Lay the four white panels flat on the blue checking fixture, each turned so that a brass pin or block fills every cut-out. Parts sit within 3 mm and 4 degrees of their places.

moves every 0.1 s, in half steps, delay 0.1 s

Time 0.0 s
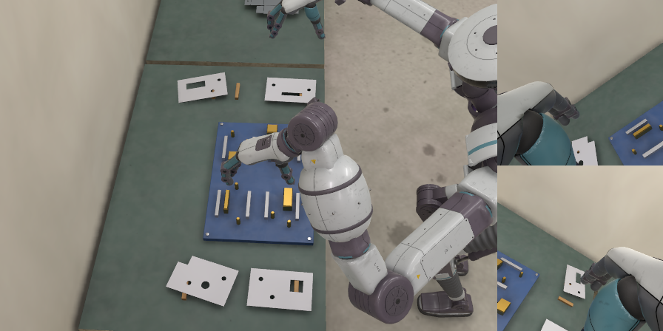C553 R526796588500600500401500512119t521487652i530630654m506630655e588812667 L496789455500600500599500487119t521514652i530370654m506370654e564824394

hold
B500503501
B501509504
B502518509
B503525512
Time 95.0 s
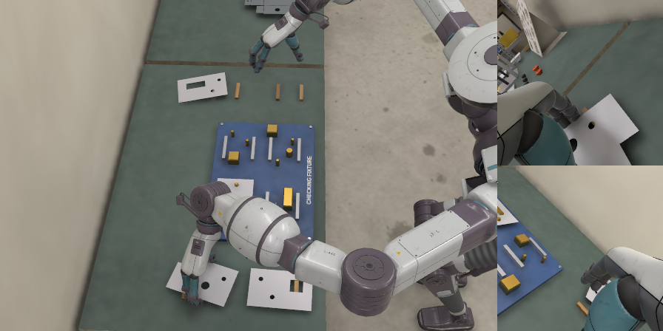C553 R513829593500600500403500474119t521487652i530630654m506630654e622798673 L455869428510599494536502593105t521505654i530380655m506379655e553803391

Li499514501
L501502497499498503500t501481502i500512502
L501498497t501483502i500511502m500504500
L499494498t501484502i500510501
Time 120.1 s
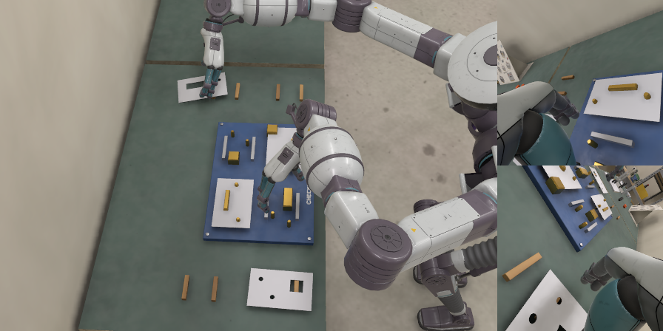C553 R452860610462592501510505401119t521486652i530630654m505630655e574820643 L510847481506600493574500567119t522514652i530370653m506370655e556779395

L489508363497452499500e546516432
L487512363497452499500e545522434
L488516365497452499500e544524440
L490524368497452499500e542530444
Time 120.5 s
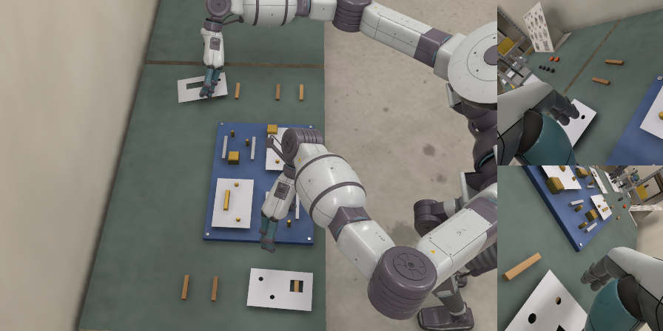C553 R451860610462592501510505401119t521486652i530630654m505630655e574820643 L508848453509600496547500588119t522514652i530370653m506370655e567781380

L490532375497454499500e538532451
L490542390497460499500e530534461
L492550412497470499500e524528470
L494550437497480499500
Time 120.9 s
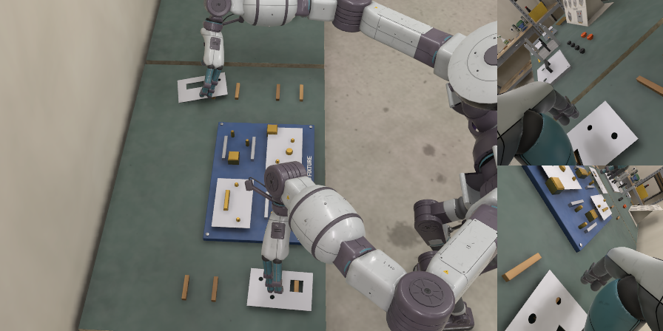C553 R452860610462592501510505401119t521486652i530630654m505630655e574820643 L506855428510599498518500598119t522514652i530370653m506370655e575788369

L497538463
L498526482
L500514493498500501500
hold
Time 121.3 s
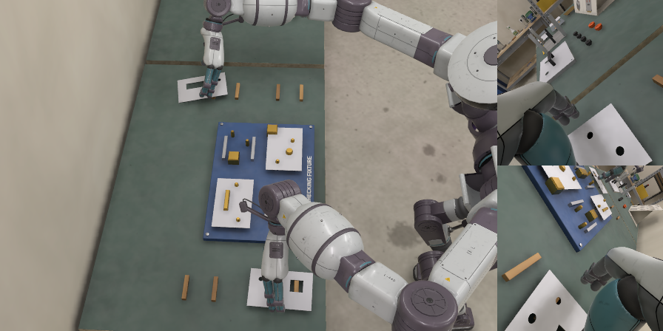C553 R452860610462592501510505401119t521486652i530630654m505630655e574820643 L505863421511599498512501599119t522514652i530370653m506370655e578792366

hold
hold
R506502501501500497500
R511502502500498493500
R520502506497498485500
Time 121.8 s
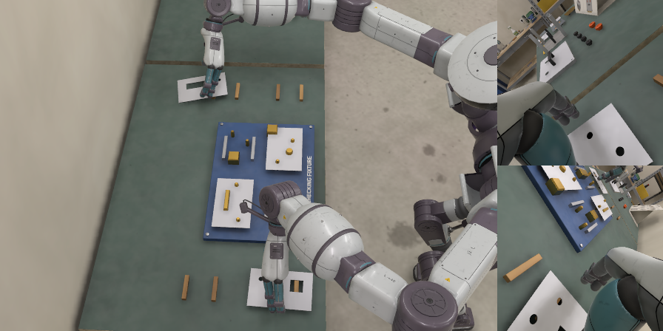C553 R452860611463593501510505401119t521486652i530630654m505630655e574820643 L505863421510599498512501599119t522514652i530370653m506370655e578792366

R528504510496500479500
R535510513497500473500
R537514512497500473500e489492490
R532518508498500475500
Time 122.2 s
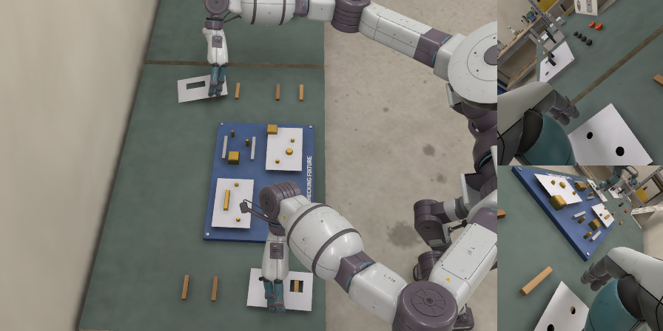C553 R459862613478597499511501401119t521486652i530630654m505630655e573819642 L505863421510599498512501599119t522514652i530370653m506370655e578792366

R523518506498500482500
R514516503500500488500
R507512503500500493500
R503506501
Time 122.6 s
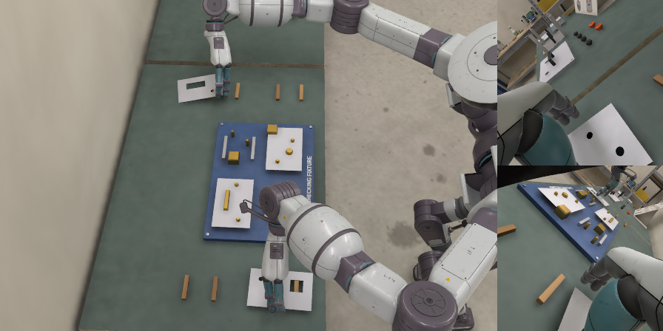C553 R464865614489599497511499401119t521486652i530630654m505630655e572819641 L505863421510599498512501599119t522514652i530370653m506370655e578792366

hold
hold
hold
R500504500
R500508500
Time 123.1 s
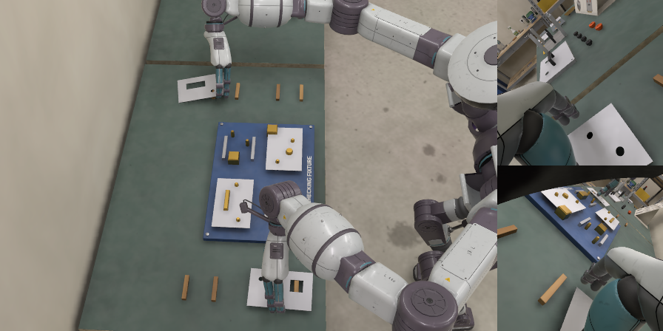C553 R464865614490599497511498401119t521486652i530630654m505630655e571820640 L505863421510599498512501599119t522514652i530370653m506370655e578792366

R500512500
R500512500
R500512500
R500510500
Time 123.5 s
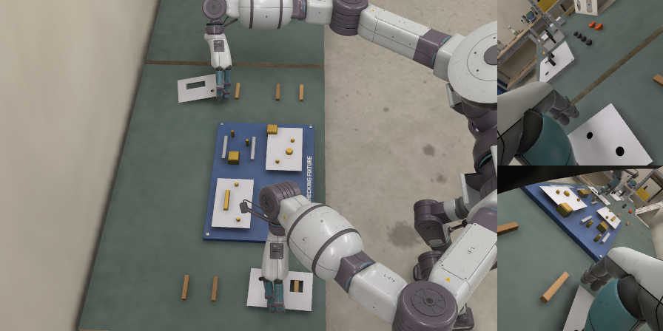C553 R464868614490599497511499401119t521486652i530630654m505630655e572821640 L505863421510599498512501599119t522514652i530370653m506370655e578792366

R500510500
R502512499
R502512499
R500510500
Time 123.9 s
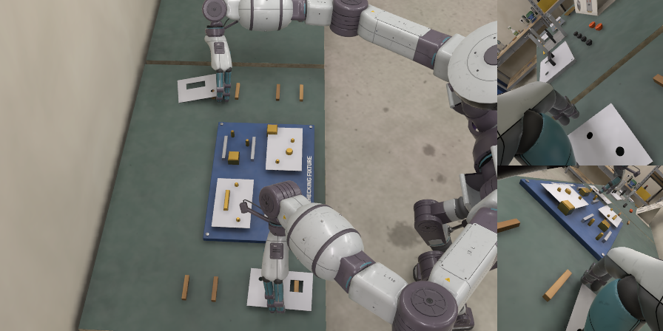C553 R465870614490599497511499401119t521486652i530630654m505630655e572822640 L505863421510599498512501599119t522514652i530370653m506370655e578792366

R500508500
R500508500
R500500500
Rm501501500
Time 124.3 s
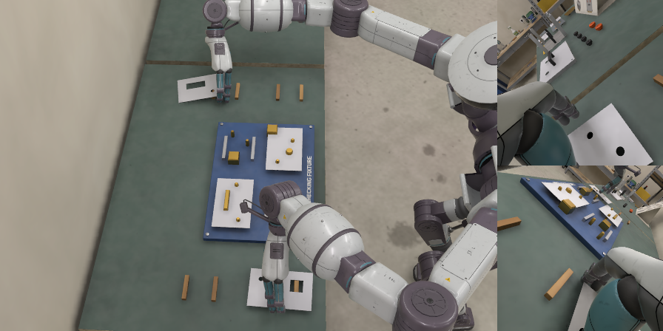C553 R465871614489599497511498401119t521486652i530630654m505630654e572823640 L505863421510599498512501599119t522514652i530370653m506370655e578792366

hold
hold
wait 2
Rt500507502i500497501m500497500
Rt500508501i500494501m500493500
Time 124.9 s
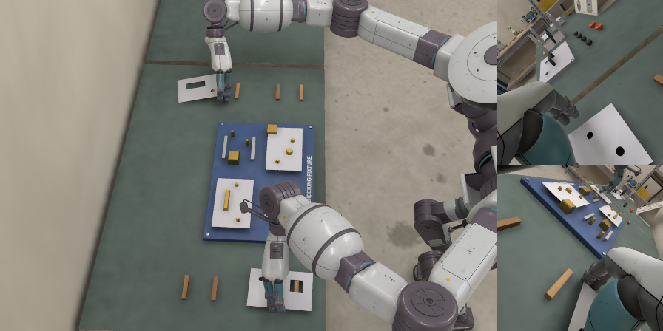C553 R465871614490599497511499401119t521486652i530630654m506630655e572823640 L505863421510599498512501599119t522514652i530370653m506370655e578792366

Rt500509501i500491501m500490500
Ri500495500m500495500
Rt500501500i500501500m500495500
Rt500506501i500499501m499500500
Rt500511502i499494501m500498500
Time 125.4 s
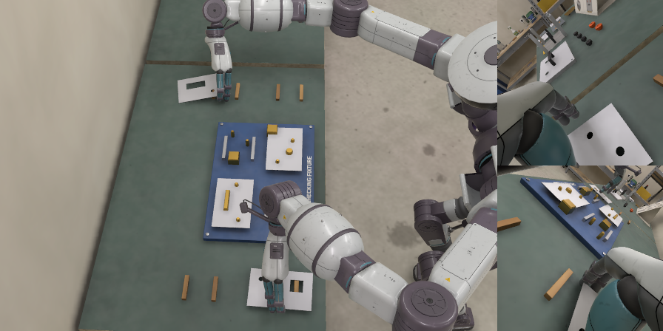C553 R465871614490599497511499401109t521493653i530624655m506622654e572823640 L505863421510599498512501599119t522514652i530370653m506370655e578792366

Rt500515503i499491502m500497501
hold
Rt501515502i500492501m500495500
Ri500491501
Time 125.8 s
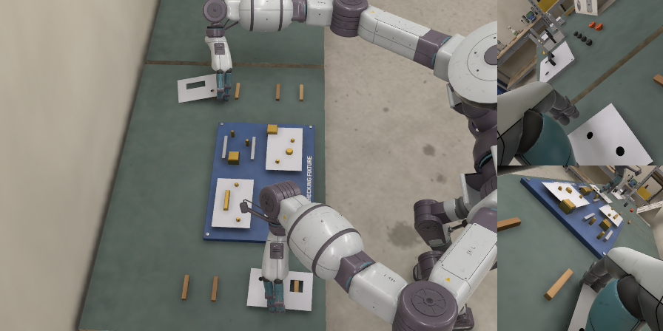C553 R465871614489599498511499401106t521496654i530622655m506622655e572823640 L505863421510599498512501599119t522514652i530370653m506370655e578792366

R500502500
R500500500
R503500498
R506500494499502498500
R514500488499504498500
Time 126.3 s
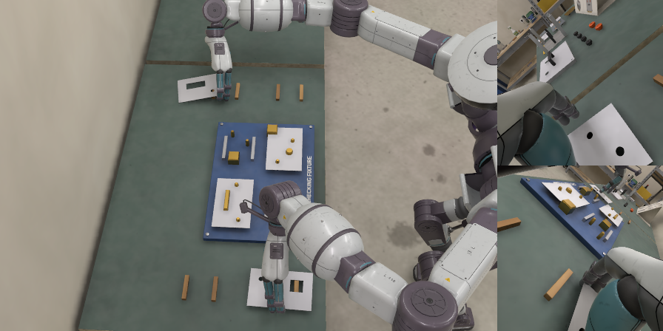C553 R465871613490599498511499401105t521496654i530621655m506621654e572823641 L505863421510599498512501599119t522514652i530370653m506370655e578792366

R521500484498504501500
R528500484498506501500
R532500484498510501500
R532500486498512501500
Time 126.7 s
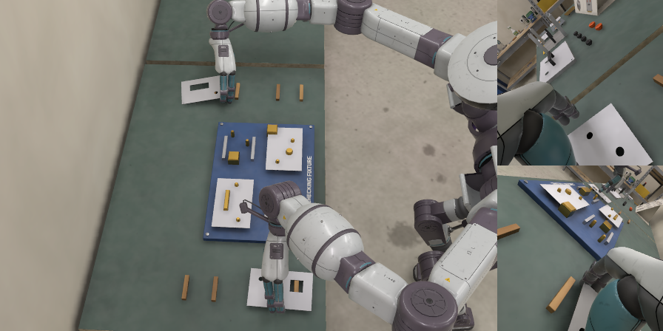C553 R469871610490599498508499400104t521496654i530621655m506621654e577824645 L505863421510599498512501599119t522514652i530370653m506370655e578792366

R530500487497512499500t500513501
R527500490499514498500
R525502491499514498500e533496529
R521500491498514501500t501511501i500493501m500497500
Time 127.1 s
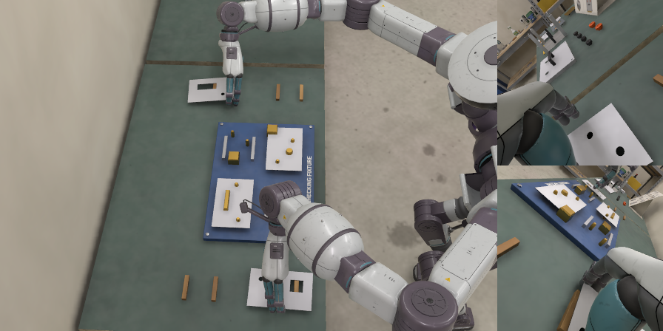C553 R476871607490599500497499400104t521496653i530622655m506621654e586825654 L505863421510599498512501599119t522514652i530370653m506370655e578792366

R519500490498514501500t501510501i500494501
R518502491498514501500t501509501i500495501m500498500
R517500489498514501500t501507501i500496501
R515500490500514500500t500505501i500497501m500499500
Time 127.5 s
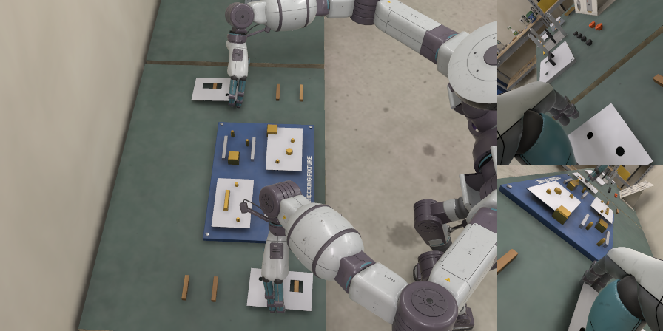C553 R479871605489599500488499401104t521496653i530622654m506621654e591824658 L505863421510599498512501599119t522514652i530370653m506370655e578793366

R515500490499512498500
R513500491497514499500t501504501i500497501
R512500492498514501500t501505501
R509500492500512500500t501507502i500496501
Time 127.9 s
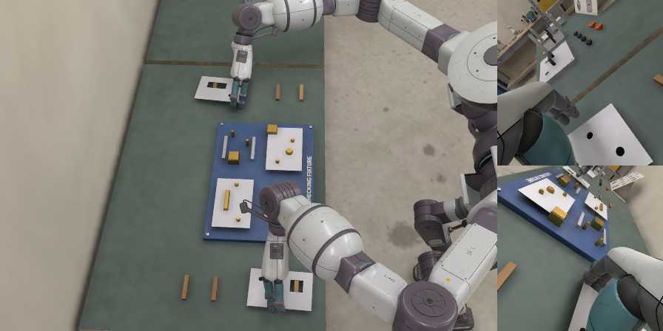C553 R482871604490599501478498402106t520495653i530622655m506621654e595824661 L505863421510599498512501599119t522514652i530370653m506370655e578793366

R509502492500510500500t501508502i500495501
R507502496500508500500t501509501i500494501m500498500
R503500498500506500500t501508501i500495501
R502502499t500502500i500498500m500499500
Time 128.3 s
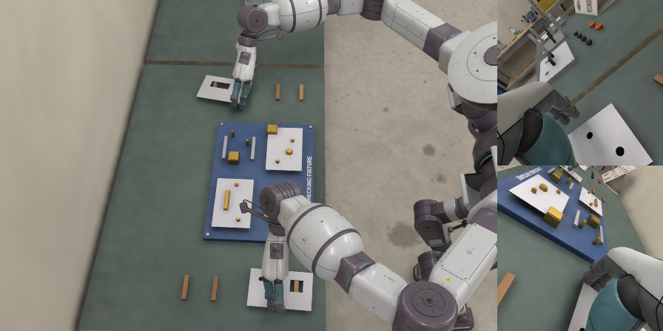C553 R484871602490599502471499404105t521496653i530622655m506621654e598824663 L505863421510599498512501599119t522514652i530370653m506370655e578793366

R502502499498500501500t500499500i499500500m500499500
Ri500501500m500501500
R500500500t500499500
R497498502i500501500m500502500
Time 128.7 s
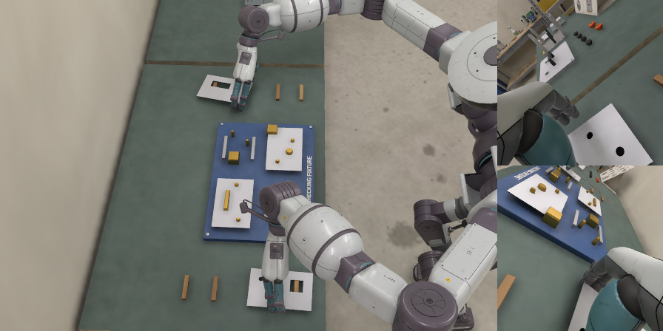C553 R484871602489599502470498405108t521494653i529623654m506621654e599824663 L505863421510599498512501599119t522514652i530370653m506370655e578793366

R491494504t500497500i500500501m500503500
R482490505t501493499i500506499m500507500
R471486507t501493499i500505499m500507500e476490485
R460484512e471486481
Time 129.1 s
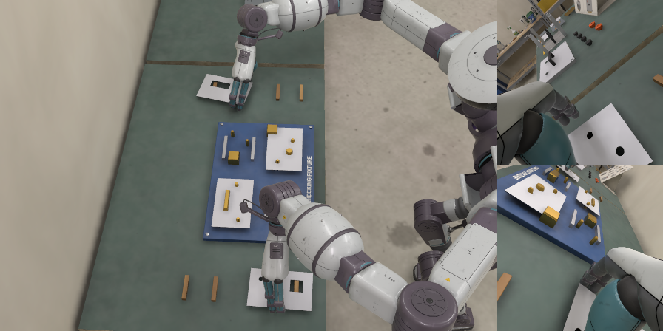C553 R482869603490599501470498405118t521489652i530628654m506627654e596824661 L505863421510599498512501599119t522514652i530370653m506370655e578792366

R452484515500502500500
R452490515
R457490514
R471494510
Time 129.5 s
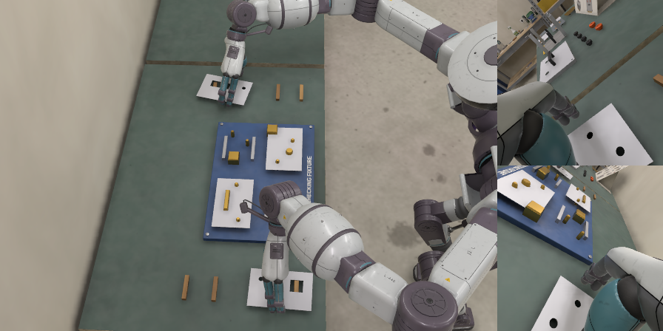C553 R473867605490599501469498405119t521486652i530630654m506630654e590822657 L505863421510599498512501599119t522514652i530370653m506370655e578793366

R482496505
R491496504
hold
R500500500
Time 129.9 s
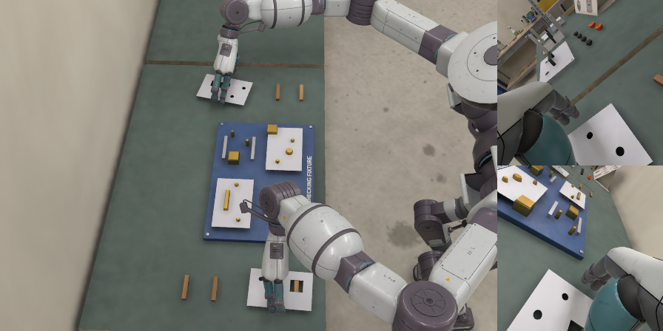C553 R469866607490599501469498405119t521486652i530630654m506630654e586822654 L505863421510599498512501599119t522514652i530370653m506370655e578792366

hold
hold
R500506500
R500512500
R498518501500498500500
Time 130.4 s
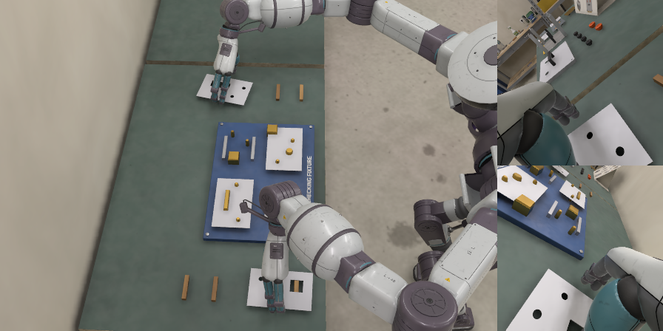C553 R469866607490599501469498405119t521486652i530630654m506630654e586822654 L505863421510599498512501599119t522514652i530370653m506370655e578792366

R496520501
R496520501500498500500
R497516499t500502500i500498500m500498500
R498508501t500505501i500495501m500495500
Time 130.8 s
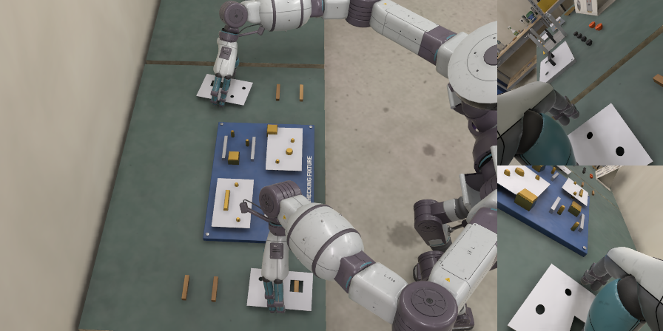C553 R468870607490599501470498405119t521486652i530630654m506630654e586824654 L505863421510599498512501599119t522514652i530370653m506370655e578793366

Rt500506501i500494501m500493500
R501500502t500508501i500493500
Rt500507501m500495500
Ri500498500m500498500
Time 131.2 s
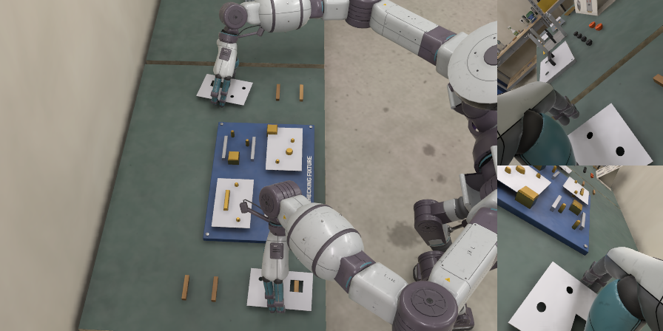C553 R468871607490599501470498405111t522492653i530623655m506624654e586825654 L505863421510599498512501599119t522514652i530370653m506370655e578792366

Rt500512502i500495502m500497500
Rt500518503i500491503m500495501
Rt500515503i500492502m500496501
Rt501514502i500491501m500495500
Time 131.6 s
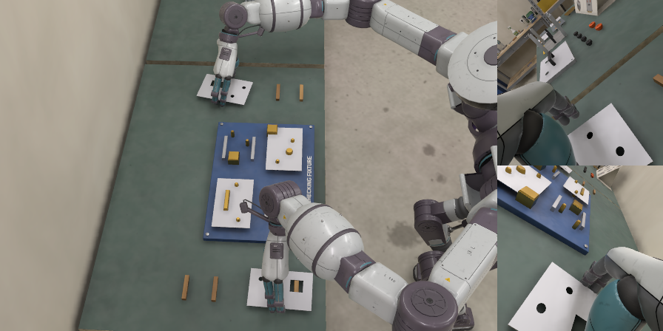C553 R468871608490599502470498405106t521495653i530621655m506622654e586825654 L505863421510599498512501599119t522514652i530370653m506370655e578792366

Rt501517502i500489501m500494500
Rt501520502i500487502m500493500
Ri500488502
R498500501t501519502i500489502
R497496499m500494500
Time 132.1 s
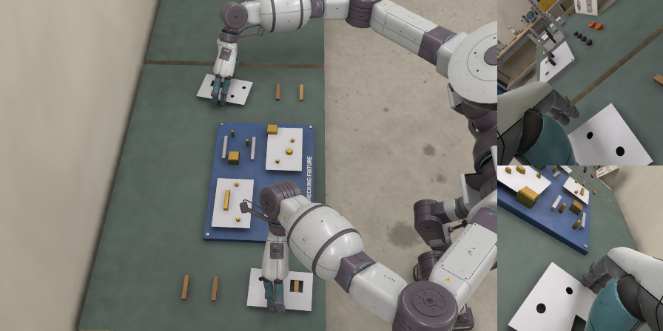C553 R468871607490599502470498405105t521495654i530620655m506621655e586825654 L505863421510599498512501599119t522514652i530370653m506370655e578793366

R499490498
R500486500e501488502
R501484502t501517501
R500488500
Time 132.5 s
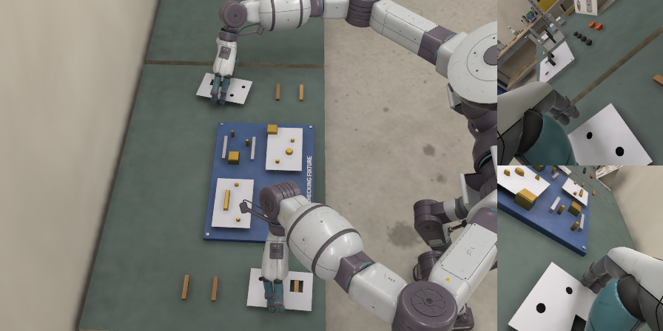C553 R468868607490599501470498405105t522496654i530621655m506621654e586823654 L505863421510599498512501599119t522514652i530370653m506370655e578792366

R500494500
Rt500516502i499490501
Rt500514502i499492501m500495500
R502498499t500511502i499493501m500496500
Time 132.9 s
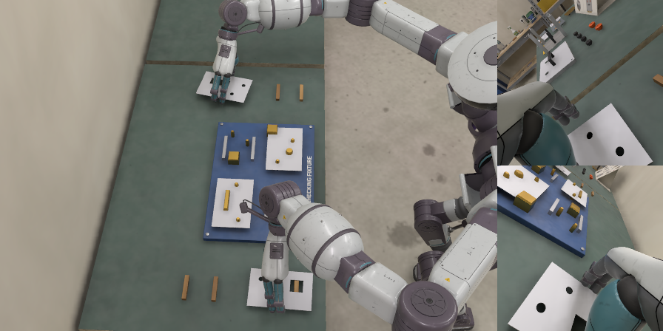C553 R468868607490599501470498405105t522495653i530620655m506621654e586823654 L505863421510599498512501599119t522514652i530370653m506370655e578792366

R502488496500502500500i500494501
R503474491500506500500t500511501m500497500
R508454476500514500500
R515440457500522500500t500512501i500493501m500496500
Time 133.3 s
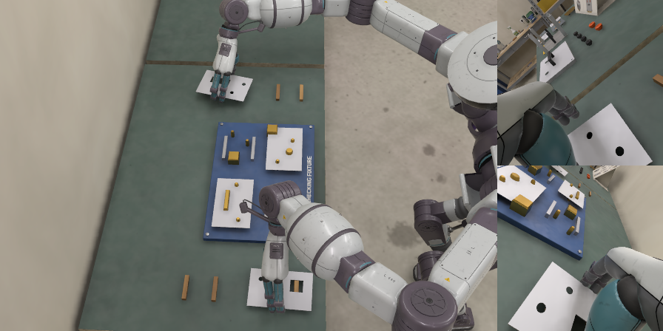C553 R468864606490599502467498406105t522495653i530621655m506622654e586822654 L505863421511599498512501599119t522514652i530370653m506370655e578793366

R524434434501530502500e522462519
R532436414501534502500t500510502i500494501
R537448397500538500500t500508502i500495501m500497501
R541460387498538501500t500507502i500496501
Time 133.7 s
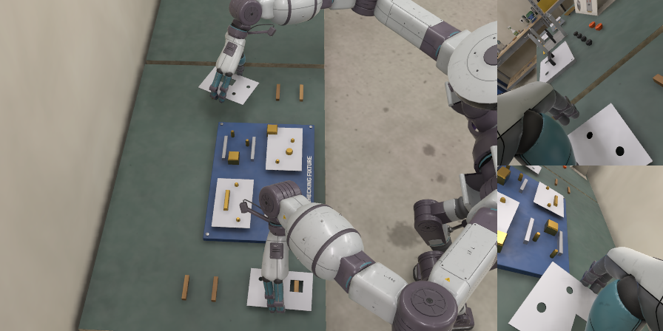C553 R474851591490599505447499415105t522495653i530621655m506621654e590815657 L505863421510599498512501599119t522514652i530370653m506370655e578793366

R542472382498538501500t500509501i500495501m500497500e498468497
R542478379498536501500t500512502i500492502m500496500e488466489
R542484379498536501500t500514502i500491502m500495500e472470475
R543490376498536501500e461474466
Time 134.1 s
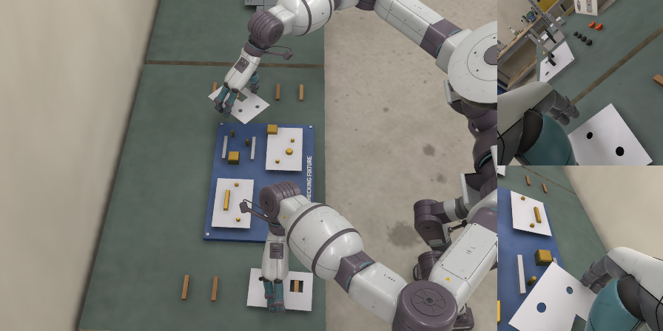C553 R482846566492599507426498433105t522495653i530621655m506622655e589808656 L505863421511599498512501599119t522514652i530370653m506370655e578792366

R543492376498536501500e454470456
R543498376500536500500e446470447
R541496377500536500500e437468434
R544508378500536500500e428482420
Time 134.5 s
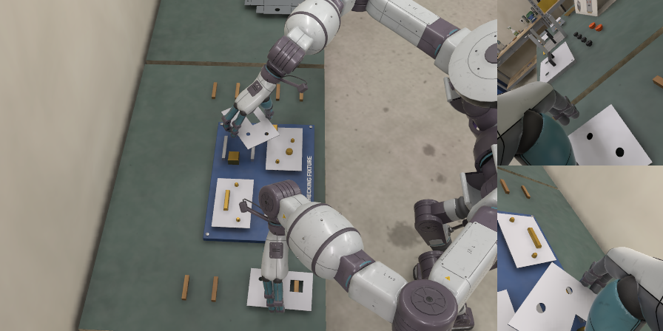C553 R491844540493599508411498454105t522495654i530621655m506622655e580802647 L505863421510599498512501599119t522514652i530370653m506370655e578791366

R541504377499536503500e428474409
R543510376501536502500e426476398
R543512376500536500500e426478384
R544522378500536500500e428488372
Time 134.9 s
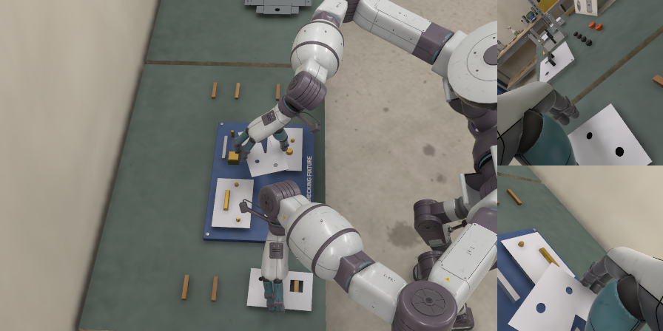C553 R500846515495599509402498479105t522495654i530621655m506622655e565797629 L505863421510599498512501599119t522514652i530370653m506370655e578792366

R540526385501534502500e437490371
R536538398501530502500e447502375
R530544418500524500500e460512399
R523544440500516500500e473514422
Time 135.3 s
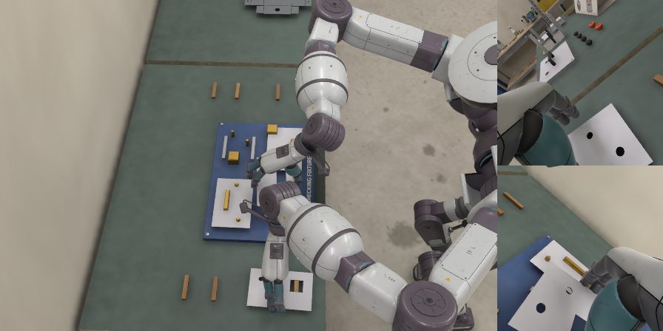C553 R508853492498599510400497503105t522495654i530621655m506622655e551796603 L505863421511599498512501599119t522514652i530370653m506370655e578792366

R514536462
R507522481500502500500
R504512495
hold
